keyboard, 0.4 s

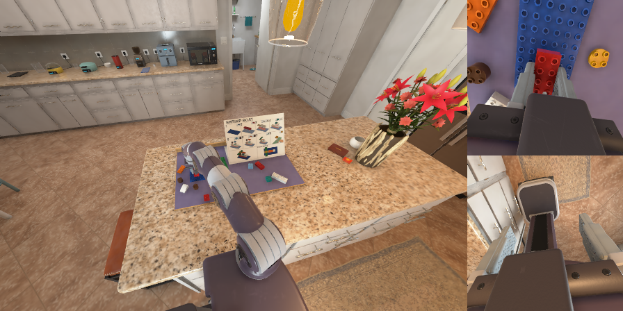R 406 522 -101, 0 100 0, 24 0 -97, 94. L -237 766 633, -4 98 17, 98 0 21, 31. Base. Head 76 45. Camera 1743, 0 71 71, 100 0 0

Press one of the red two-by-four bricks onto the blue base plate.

L> f12 w2 x10
